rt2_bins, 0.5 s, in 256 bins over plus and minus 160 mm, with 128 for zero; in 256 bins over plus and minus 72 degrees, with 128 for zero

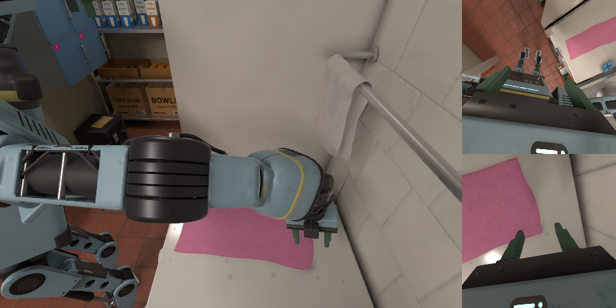R 502 -627 80, 12 -18 -98, 53 -82 22, 61. L 297 -50 561, 0 -1 -100, 1 -100 1, 110. Camera 141 -718 633, 51 57 -64, 74 -68 -1

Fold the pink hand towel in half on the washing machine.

0 93 210 138 141 137 139 102 128 128 128 128 128 128 0
